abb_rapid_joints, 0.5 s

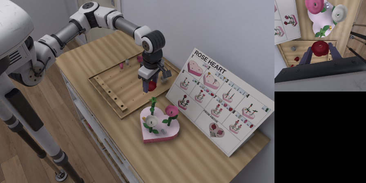R joints -2 98 82 109 80 96 -12, 521 -372 219, 0 0 -100, -99 11 0, 54. Torso joints 690. Base. Camera 3 -637 858, 55 35 -76, 54 -84 0
MoveAbsJ [-2.2,97.5,81.6,109.2,80.3,95.6,-11.5], vmax, fine, tool0;
g_MoveTo 53.9;
Set_torso [689.9];
Set_base [0.0,0.0,0.0];

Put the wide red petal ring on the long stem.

MoveAbsJ [0.2,97.7,82.0,107.9,80.2,95.3,-12.6], vmax, fine, tool0;
g_MoveTo 43.9;
Set_base [-0.3,-0.1,0.0];
